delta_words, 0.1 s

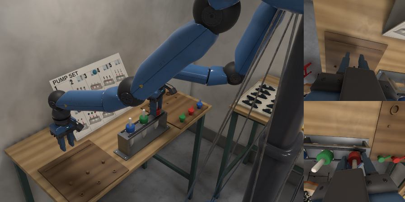R 39 780 1106, 1 100 -1, 45 0 89, 48. L -329 822 896, 0 100 0, 66 0 76, 30. Base. Camera 1710, 1 55 83, 100 -2 0

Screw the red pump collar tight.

R right 0 tipaway 0 open 10 L right 0 tipaway 0 B500500500
